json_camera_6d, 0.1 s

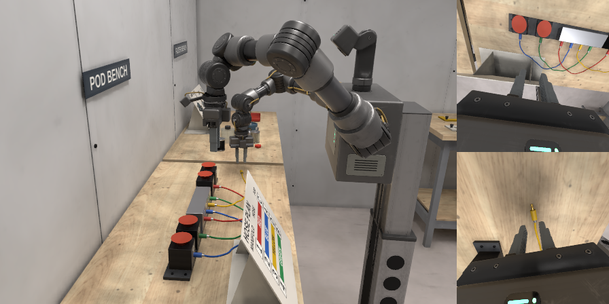R 62 41 1897, 0 95 33, 99 -5 14, 25. L -40 -19 1145, 0 94 33, 16 -32 93, 28. Base. Camera 733, 0 -94 -33
{"right": {"position": [0.062, 0.041, 1.897], "rotation": [-0.153, -0.321, 0.935, 0.988, -0.053, 0.144], "gripper": 0.025}, "left": {"position": [-0.040, -0.019, 1.145], "rotation": [-0.988, -0.052, 0.146, 0.155, -0.323, 0.934], "gripper": 0.028}, "base": [0.000, 0.000, 0.000]}

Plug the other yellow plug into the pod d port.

{"right": {"position": [0.062, 0.055, 1.904], "rotation": [-0.127, -0.322, 0.938, 0.992, -0.045, 0.119], "gripper": 0.025}, "left": {"position": [-0.039, -0.019, 1.145], "rotation": [-0.988, -0.052, 0.146, 0.155, -0.323, 0.934], "gripper": 0.028}, "base": [0.000, 0.000, 0.000]}
